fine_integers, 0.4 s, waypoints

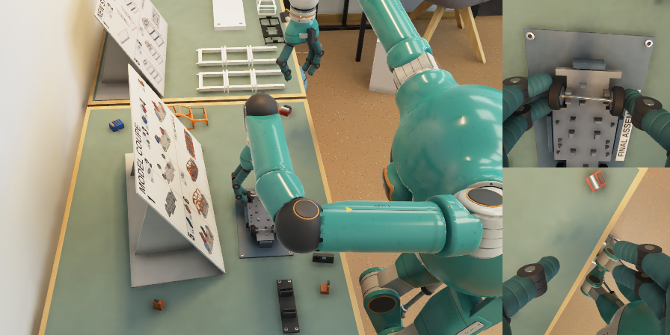R 336 -328 179, 0 0 -100, -87 -50 0, 45, tips 0 -32 145, 12 30 146, -12 30 146. L 454 -49 36, -1 0 -100, -100 -1 1, 57, tips 0 38 145, 12 -36 146, -12 -37 146. Base. Camera 556 928 1002, -6 -74 -67, -100 8 1
33635,-32751,17891,-27158,15710,12,4496,0,-3171,14511,1151,3034,14644,-1151,3034,14644,45384,-4852,3560,22274,-22070,-88,5744,0,3798,14541,1152,-3648,14647,-1152,-3663,14644,0,0,0

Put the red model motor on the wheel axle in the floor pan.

33650,-32752,17904,-27156,15709,9,4519,0,-3196,14469,1151,3069,14650,-1151,3069,14650,45364,-4855,3417,22207,-22132,-105,6911,0,4395,14535,1151,-4266,14641,-1152,-4278,14637,-2,-1,0
